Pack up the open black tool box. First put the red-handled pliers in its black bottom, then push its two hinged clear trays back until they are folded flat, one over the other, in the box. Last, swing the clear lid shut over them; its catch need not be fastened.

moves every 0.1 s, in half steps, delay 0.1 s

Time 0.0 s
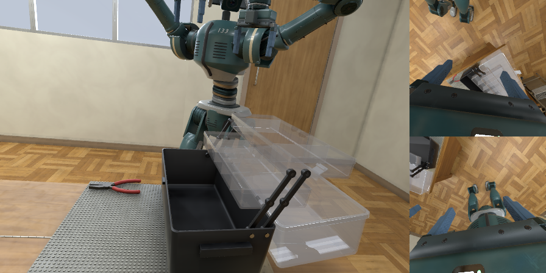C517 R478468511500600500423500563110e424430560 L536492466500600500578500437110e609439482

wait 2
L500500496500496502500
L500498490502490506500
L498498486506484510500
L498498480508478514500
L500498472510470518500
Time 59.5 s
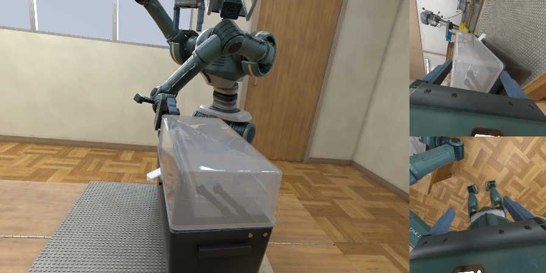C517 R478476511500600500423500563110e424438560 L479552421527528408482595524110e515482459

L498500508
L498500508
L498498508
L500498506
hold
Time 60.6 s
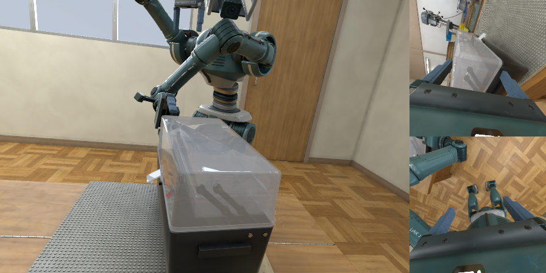C517 R478476511500600500423500563110e424438560 L478551425527528408482595524110e514482460

L493480546
L493476552
L493478556
L493480554
L493482550
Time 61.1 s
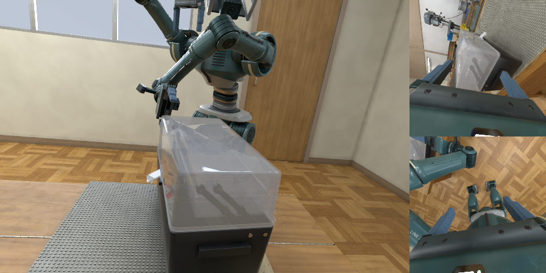C517 R478476511500600500423500563110e424438560 L477546436527528408482595524110e511479463

L493484542e480484520
L494488530e480480522
L498492518e486484516
L500496508e494490508
hold
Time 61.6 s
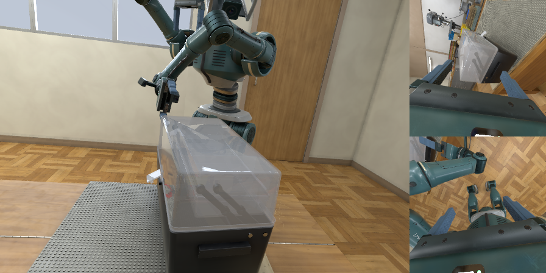C517 R478476511500600500423500563110e424438560 L475542448527528408482595524110e506475468

hold
hold
L500500500
hold
hold
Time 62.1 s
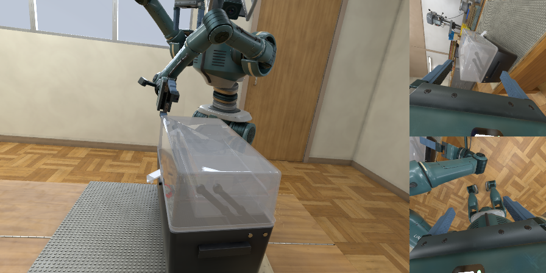C517 R478476511500600500423500563110e424438560 L475542448527528408482595524110e506474468

hold
hold
hold
hold
hold
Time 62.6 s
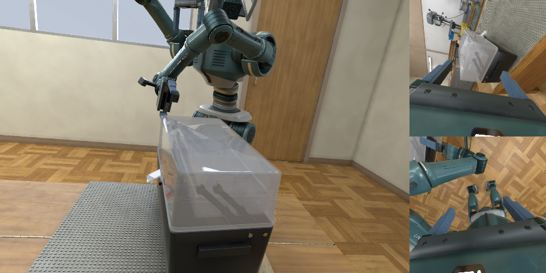C517 R478476511500600500423500563110e424438560 L475542448527528408482595524110e506475468

done
